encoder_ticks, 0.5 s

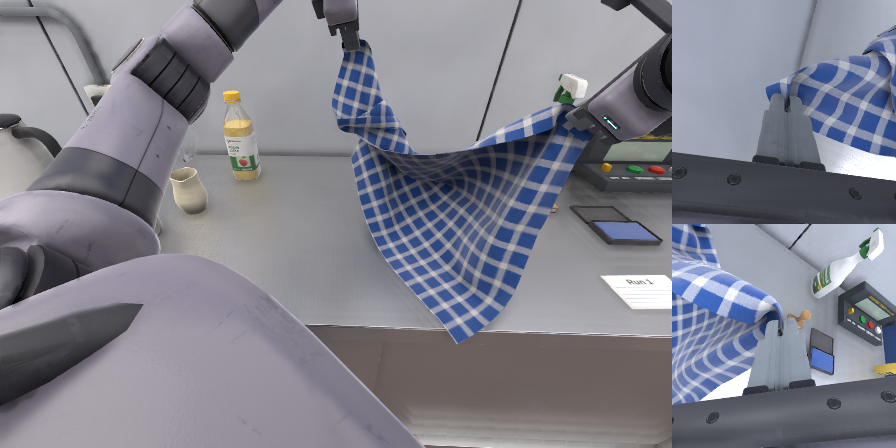R joints 112 1 -92 68 -109 52 -2, 597 120 309, 72 46 -52, 68 -32 67, 3. L joints 112 55 -75 66 -120 87 -43, 588 524 361, 63 35 -69, -47 -54 -70, 3. Torso joints 384. Head 47 38. Camera 117 63 422, 54 58 -61, 73 -68 0
3323,2056,1006,2827,803,2634,2023,3,3324,2672,1192,2799,686,3042,1560,3,384,2584,2478

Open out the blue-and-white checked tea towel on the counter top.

3343,2016,990,2693,693,2513,1948,5,3352,2690,1157,2745,579,2905,1329,5,384,2584,2478
